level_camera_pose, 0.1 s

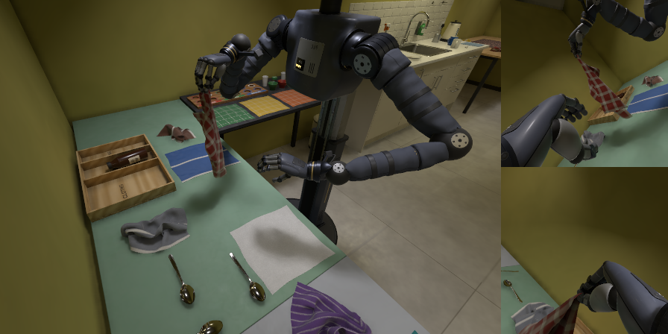R -138 290 786, -34 82 -46, -50 -57 -65, 0, tips 13 42 125, 20 51 126, 3 51 126, -12 47 122, -28 49 109. L 71 521 644, -68 71 21, 67 71 -21, 55, tips 15 -12 124, 21 -82 126, 4 -82 125, -13 -83 122, -27 -84 109. Base. Camera 732, 1 61 79, 100 -2 0
R465572446466582454450443435000t500500500i500500500m500500500r500500500l500500500 L518630411432571521567571479055t500500500i500500500m500500500r500500500l500500500 B500500500

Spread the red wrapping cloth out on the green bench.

R465573446t504519492i499487495m501495498 L518630411432571521568571479055
